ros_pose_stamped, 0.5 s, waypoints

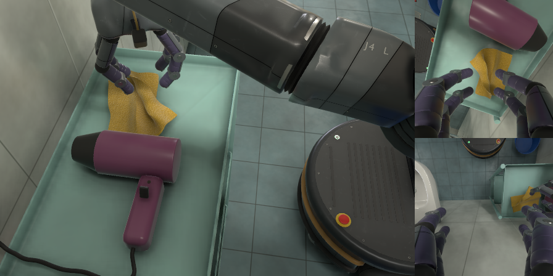R 730 -10 1101, 0 0 -100, 0 100 0, 151, tips 22 -87 176, 22 87 176, -22 87 176, -22 -87 176. L 721 249 905, 0 0 -100, 92 39 0, 44, tips 22 32 176, 22 -32 176, -22 -32 176, -22 32 176. Camera 538 698 1356, 9 -58 -81, -99 -15 -1
right_pose: {position: {x: 0.7304, y: -0.0102, z: 1.1007}, orientation: {x: 0.000, y: -1.000, z: 0.000, w: 0.000}}
right_gripper: {position: 0.1513}
right_thumb: {thumb_x: 0.0221, thumb_y: -0.0874, thumb_z: 0.1760}
right_index: {index_x: 0.0221, index_y: 0.0872, index_z: 0.1761}
right_middle: {middle_x: -0.0221, middle_y: 0.0872, middle_z: 0.1761}
right_ring: {ring_x: -0.0221, ring_y: -0.0872, ring_z: 0.1761}
left_pose: {position: {x: 0.7207, y: 0.2488, z: 0.9049}, orientation: {x: -0.552, y: -0.834, z: -0.001, w: 0.000}}
left_gripper: {position: 0.0443}
left_thumb: {thumb_x: 0.0219, thumb_y: 0.0316, thumb_z: 0.1757}
left_index: {index_x: 0.0221, index_y: -0.0319, index_z: 0.1760}
left_middle: {middle_x: -0.0221, middle_y: -0.0318, middle_z: 0.1760}
left_ring: {ring_x: -0.0221, ring_y: 0.0317, ring_z: 0.1761}

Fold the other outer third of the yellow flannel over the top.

right_pose: {position: {x: 0.7302, y: -0.0104, z: 1.1009}, orientation: {x: 0.000, y: -1.000, z: 0.000, w: 0.000}}
left_pose: {position: {x: 0.7342, y: 0.2310, z: 0.8935}, orientation: {x: -0.454, y: -0.891, z: -0.031, w: -0.008}}
left_gripper: {position: 0.0263}
left_thumb: {thumb_x: 0.0219, thumb_y: 0.0259, thumb_z: 0.1745}
left_index: {index_x: 0.0221, index_y: -0.0238, index_z: 0.1740}
left_middle: {middle_x: -0.0221, middle_y: -0.0237, middle_z: 0.1740}
left_ring: {ring_x: -0.0221, ring_y: 0.0237, ring_z: 0.1741}
